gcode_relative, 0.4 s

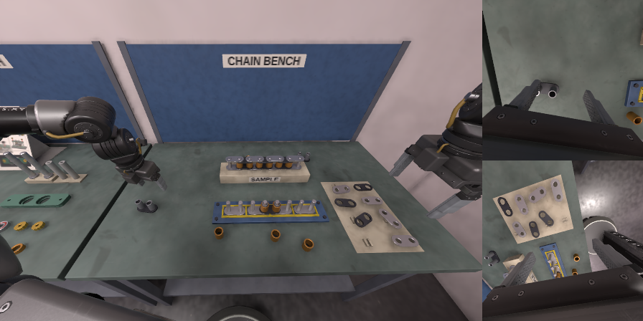R 449 -329 261, 0 0 -100, -98 -18 0, 110. L 442 413 111, 17 -1 -99, -2 -100 0, 83. Base. Camera 133 19 562, 74 15 -66, 20 -98 0

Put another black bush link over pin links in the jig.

T1 G91 G1 X-0.6 Y-0.4 Z-0.2
T2 G91 G1 X0.0 Y-0.3 Z-0.2
M100 (base) -0.1 0.0 5.7
